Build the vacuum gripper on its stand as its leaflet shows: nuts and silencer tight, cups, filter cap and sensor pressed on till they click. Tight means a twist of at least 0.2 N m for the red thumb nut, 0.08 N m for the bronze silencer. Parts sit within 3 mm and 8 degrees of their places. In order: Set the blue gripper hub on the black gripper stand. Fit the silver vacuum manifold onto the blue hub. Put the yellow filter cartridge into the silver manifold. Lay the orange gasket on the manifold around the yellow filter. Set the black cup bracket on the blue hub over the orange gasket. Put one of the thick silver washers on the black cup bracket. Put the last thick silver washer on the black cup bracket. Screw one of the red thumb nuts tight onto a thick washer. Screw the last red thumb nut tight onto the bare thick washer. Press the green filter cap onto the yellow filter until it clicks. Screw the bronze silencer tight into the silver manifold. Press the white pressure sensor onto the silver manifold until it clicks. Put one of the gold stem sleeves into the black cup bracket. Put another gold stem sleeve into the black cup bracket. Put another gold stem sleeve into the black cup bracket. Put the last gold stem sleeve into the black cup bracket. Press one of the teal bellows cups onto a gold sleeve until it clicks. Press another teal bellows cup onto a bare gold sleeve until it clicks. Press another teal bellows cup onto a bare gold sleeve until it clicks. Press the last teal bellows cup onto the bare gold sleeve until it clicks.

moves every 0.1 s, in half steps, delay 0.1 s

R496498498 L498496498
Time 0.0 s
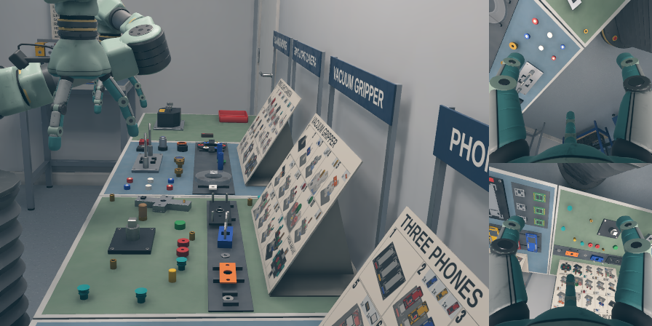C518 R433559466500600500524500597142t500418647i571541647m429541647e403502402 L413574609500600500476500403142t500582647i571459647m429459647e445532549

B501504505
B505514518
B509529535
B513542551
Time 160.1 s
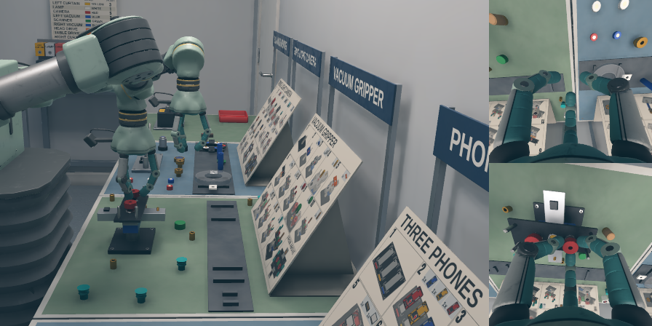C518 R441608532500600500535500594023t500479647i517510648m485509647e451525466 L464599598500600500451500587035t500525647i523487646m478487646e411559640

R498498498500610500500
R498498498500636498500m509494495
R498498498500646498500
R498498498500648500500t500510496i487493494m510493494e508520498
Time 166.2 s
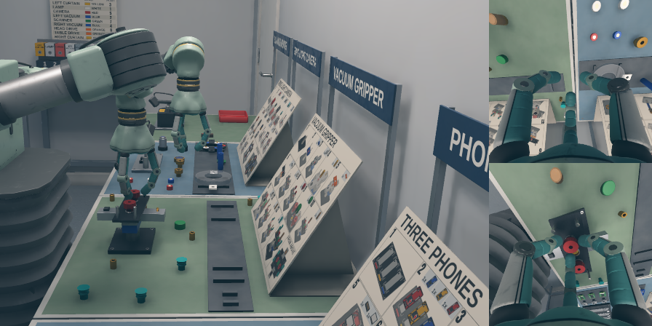C518 R441607532500600500584500446029t500477647i520511647m480511647e452529465 L464599598500600500451500587035t500525647i523487646m478487646e411559640

R498498498500342500500
R498498498502342500500
R498500498500342500500
R498502498500342500500
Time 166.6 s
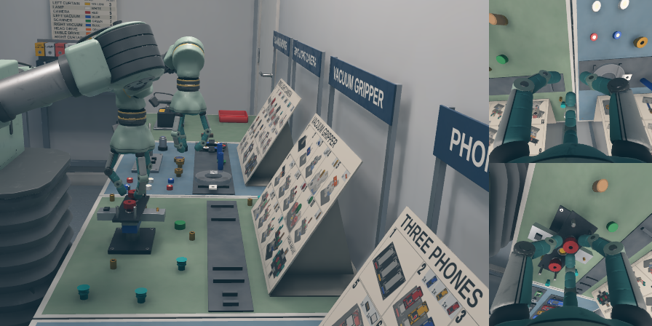C518 R441607532500600500596500527029t500477647i520511647m480511647e451526465 L464599598500600500451500587035t500525647i523487646m478487646e411559640

R498504498500350500500
R498502498500390500500
R498500496500434500500
hold
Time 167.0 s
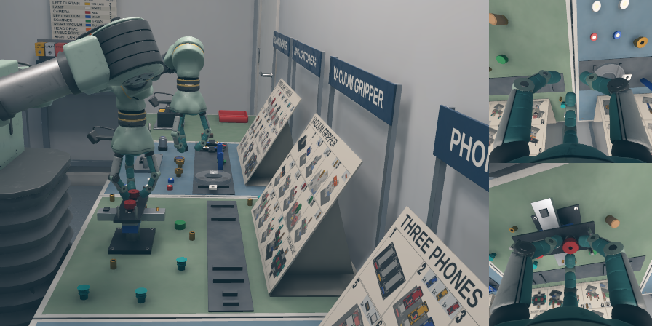C518 R441608532500600500550500586029t500477647i519512647m480511647e451525466 L464599598500600500451500587035t500525647i523487646m478487646e411559640

Ri501500500
hold
Ri502499500
Rt500506500i496497500m505498500
hold
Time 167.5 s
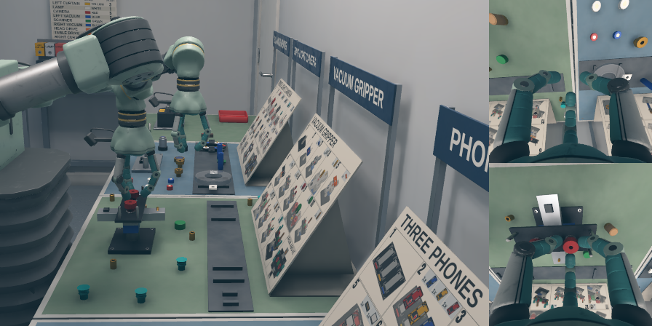C518 R441608532500600500547500588028t500477647i518511646m481511647e451525466 L464599598500600500451500587035t500525647i523487646m478487646e411559640

R498498498500502500500t500506500i500499500m505497500
Rt500501499m505497499
R500500498500524500500t500505498i495496498m505497498
R498500500500566500500t500509496i489493495m509495495
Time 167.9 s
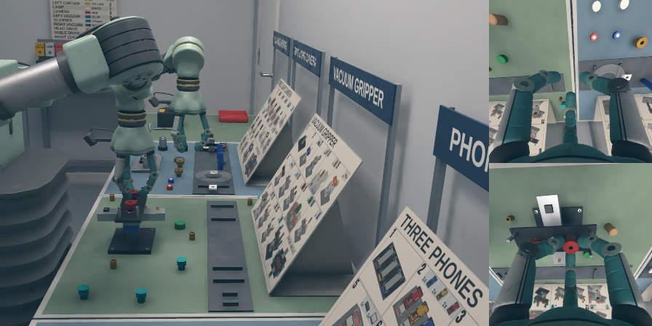C518 R441608531500600500547500588023t500480648i518511647m485509647e451525466 L464599598500600500451500587035t500525647i523487646m478487646e411559640

R498498498500606500500t500510496i488492495m509495495
R498498498500632500500i488494495
R498498498500642500500m508494495
R498498498500646498500t500510496m509493495e508520496
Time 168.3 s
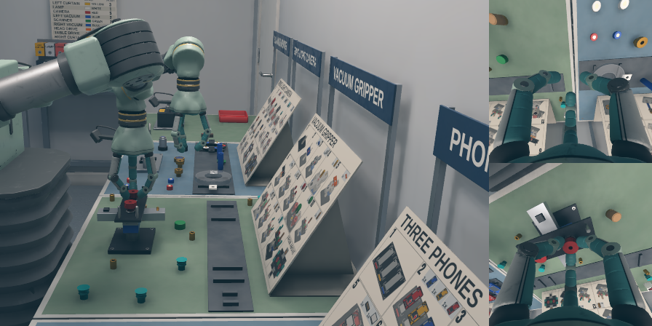C518 R441608532500600500590500544020t500481647i516510647m486509647e451527466 L464599598500600500451500587035t500525647i523487646m478487646e411559640

R498498498500646498500t500511495i487493494m511493494
R498498498500646498500t500512494i486492492m512492493
R498498498500646500500t500513494i485492492
R500498498502648500500m513491493
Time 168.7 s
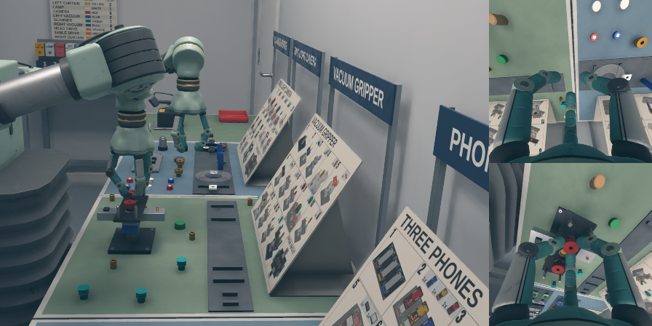C518 R441608532500600500598500478020t500482647i516510647m485509647e452530465 L464599598500600500451500587035t500525647i523487646m478487646e411559640

R500496498502648500500
R498496498500648500500t500512495
R498496498500648500500
R498498498500648500500
